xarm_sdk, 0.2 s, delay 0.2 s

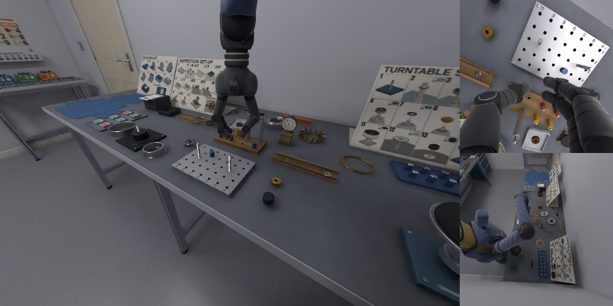R 575 -47 101, -1 0 -100, 22 98 0, 22, tips 0 -23 177, 15 22 178, -15 21 178. Base. Head -3 34. Camera 142 -8 314, 83 -4 -56, -5 -100 0
arm.set_servo_cartesian([575.0, -46.8, 101.3, 180.0, -0.6, 167.5])
arm.set_gripper_position(122)
arm.move_thumb(0.0, -23.0, 176.8)
arm.move_index(15.2, 21.6, 178.0)
arm.move_middle(-15.2, 21.2, 177.8)
base.move(0.0, 0.0, 0.0)
head.move(-3.0, 34.1)

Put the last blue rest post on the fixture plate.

arm.set_servo_cartesian([575.8, -62.3, 101.2, 180.2, -0.1, 152.8])
arm.set_gripper_position(124)
arm.move_thumb(0.0, -22.7, 176.8)
arm.move_index(15.2, 21.8, 177.9)
arm.move_middle(-15.2, 20.9, 177.7)
